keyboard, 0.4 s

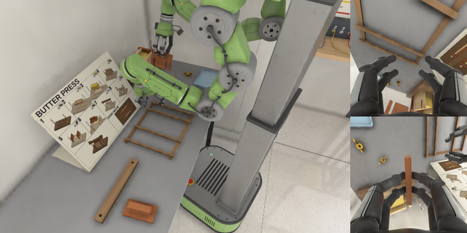R -62 628 995, -16 96 -25, -46 -29 -84, 5, tips 19 -10 146, 18 11 146, -18 11 146, -18 -10 145. L -98 729 770, 19 93 31, -98 19 5, 61, tips 19 43 147, 18 -34 147, -18 -31 146, -18 32 146. Base. Camera 819, 0 74 68, 100 0 0

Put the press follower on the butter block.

R> a24 r2 w16 i6 q3 l3 x5 L> a15 f1 s48 k12 q9 j5 x20 thumb 0 -8 -1 index 0 9 -3 middle 0 10 -2 ring 0 -10 -2
